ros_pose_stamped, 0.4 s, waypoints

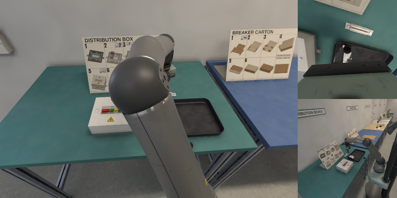R 541 43 100, 0 -1 -100, 34 -94 1, 23. Base. Camera 15 144 547, 72 -5 -69, -7 -100 0
pose: {position: {x: 0.5406, y: 0.0434, z: 0.0996}, orientation: {x: 0.985, y: 0.174, z: 0.000, w: 0.003}}
gripper: {position: 0.0231}
base: {forward: 0.0000, left: 0.0000, turn_left: 0.000}

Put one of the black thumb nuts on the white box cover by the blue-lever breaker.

pose: {position: {x: 0.4863, y: 0.1426, z: 0.1233}, orientation: {x: 0.920, y: 0.391, z: -0.001, w: 0.003}}
gripper: {position: 0.0138}
